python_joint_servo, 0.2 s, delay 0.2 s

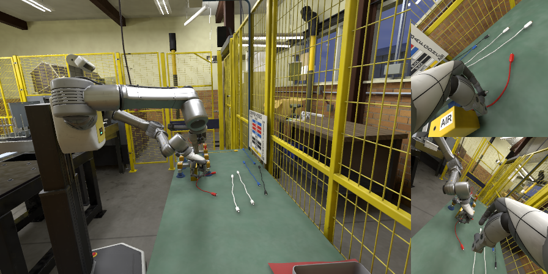R joints 51 98 -53 96 152 -61 -73, 550 -451 1127, 11 28 -96, 34 89 30, 12, tips 16 31 122, 18 71 124, 7 47 80, -11 43 72. L joints 66 3 -80 78 27 -72 79, 620 -220 895, 1 0 -100, -95 30 -1, 4, tips 16 -31 122, 20 -54 123, 7 -48 68, -11 -47 60. Torso joints 793. Base. Camera 330 -1264 1369, 30 93 -22, 95 -31 -4
right.servo_j([0.896, 1.708, -0.917, 1.669, 2.646, -1.059, -1.266])
right.gripper.move(0.012)
right.move_thumb(0.016, 0.031, 0.122)
right.move_index(0.018, 0.071, 0.124)
right.move_middle(0.007, 0.047, 0.080)
right.move_ring(-0.011, 0.043, 0.072)
left.servo_j([1.153, 0.050, -1.404, 1.360, 0.470, -1.261, 1.384])
left.gripper.move(0.004)
left.move_thumb(0.016, -0.031, 0.122)
left.move_index(0.020, -0.054, 0.123)
left.move_middle(0.007, -0.048, 0.068)
left.move_ring(-0.011, -0.047, 0.060)
torso.move(0.793)
base.move(0.000, 0.000, 0.000)

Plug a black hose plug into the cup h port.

right.move_thumb(0.016, 0.030, 0.122)
right.move_ring(-0.011, 0.044, 0.071)
left.servo_j([1.223, 0.124, -1.470, 1.529, 0.385, -1.329, 1.343])
left.gripper.move(0.000)
left.move_thumb(0.018, -0.051, 0.115)
left.move_index(0.024, -0.036, 0.110)
left.move_ring(-0.011, -0.046, 0.060)
